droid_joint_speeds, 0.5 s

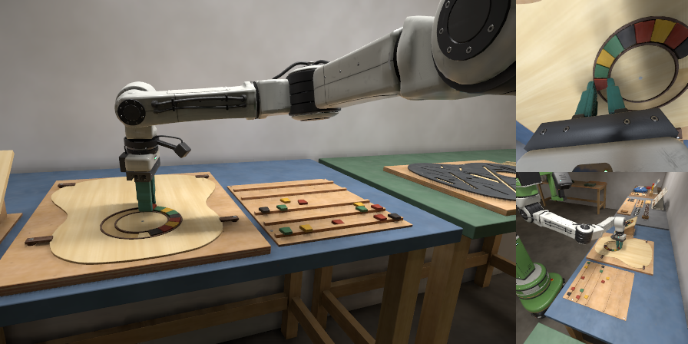R joints 14 79 -95 89 73 -85 8, 889 238 24, 10 -4 -99, -93 35 -11, 22. Torso joints 424. Base. Camera 167 315 295, 87 -42 -27, -43 -90 4

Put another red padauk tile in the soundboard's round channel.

[-0.02, -0.03, 0.08, -0.14, 0.16, -0.03, -0.09, 0.87, 0.000, 0.000, 0.000, 0.000]
